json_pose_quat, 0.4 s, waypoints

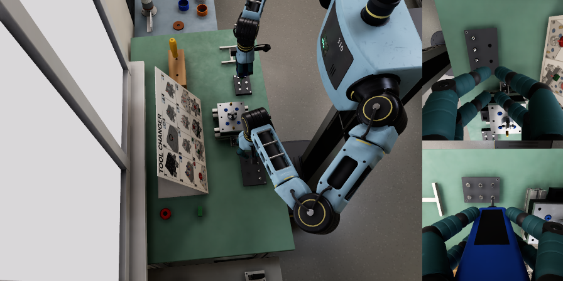R 319 -212 1017, -1 -2 -100, -2 100 -2, 30, tips 20 -23 129, 19 23 130, -19 26 130, -19 -26 130. L 340 146 1034, 0 1 -100, 100 -7 0, 3, tips 19 10 131, 19 -10 131, -19 -9 131, -19 10 131. Base. Camera 482 577 2106, -1 -41 -91, -100 8 -2
{"right": {"position": [0.319, -0.212, 1.017], "rotation": [0.003, 0.010, -1.000, 0.011], "gripper": 0.030, "thumb": [0.020, -0.023, 0.129], "index": [0.019, 0.023, 0.130], "middle": [-0.019, 0.026, 0.130], "ring": [-0.019, -0.026, 0.130]}, "left": {"position": [0.340, 0.146, 1.034], "rotation": [0.002, -0.730, -0.683, -0.002], "gripper": 0.003, "thumb": [0.019, 0.010, 0.131], "index": [0.019, -0.010, 0.131], "middle": [-0.019, -0.009, 0.131], "ring": [-0.019, 0.010, 0.131]}, "base": [0.000, 0.000, 0.000]}

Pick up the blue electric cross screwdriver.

{"right": {"position": [0.319, -0.211, 1.025], "gripper": 0.015, "thumb": [0.019, 0.001, 0.118], "index": [0.019, -0.014, 0.108], "middle": [-0.019, -0.012, 0.111], "ring": [-0.019, 0.012, 0.111]}, "left": {"thumb": [0.019, 0.010, 0.130], "index": [0.019, -0.009, 0.131]}}
